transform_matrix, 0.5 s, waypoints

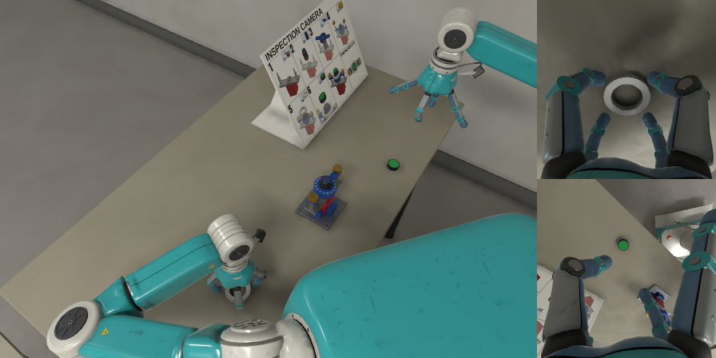R 498 -276 219, 0 0 -100, -55 84 0, 50, tips 0 -32 123, 93 0 111, 0 32 123, -95 0 110. L 283 260 20, 0 0 -100, -15 -99 0, 67, tips 0 40 123, 40 0 123, 0 -40 123, -40 0 123. Camera -109 305 897, 60 -18 -78, -29 -96 0
right matrix: -0.837 -0.548 0.001 0.498 -0.548 0.837 0.002 -0.276 -0.002 0.001 -1.000 0.219; gripper: 0.050; thumb: 0.000 -0.032 0.123; index: 0.093 0.000 0.111; middle: 0.000 0.032 0.123; ring: -0.095 0.000 0.110
left matrix: 0.989 -0.147 0.001 0.283 -0.147 -0.989 0.000 0.260 0.001 0.000 -1.000 0.020; gripper: 0.067; thumb: 0.000 0.040 0.123; index: 0.040 0.000 0.123; middle: 0.000 -0.040 0.123; ring: -0.040 0.000 0.123

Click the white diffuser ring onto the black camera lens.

right matrix: -0.840 -0.543 0.001 0.499 -0.543 0.840 0.002 -0.275 -0.002 0.001 -1.000 0.219; thumb: 0.000 -0.031 0.123; index: 0.096 0.000 0.109; ring: -0.096 0.000 0.109
left matrix: 0.989 -0.147 0.001 0.282 -0.147 -0.989 0.000 0.260 0.001 0.000 -1.000 0.013; thumb: 0.000 0.041 0.123; middle: 0.000 -0.040 0.124
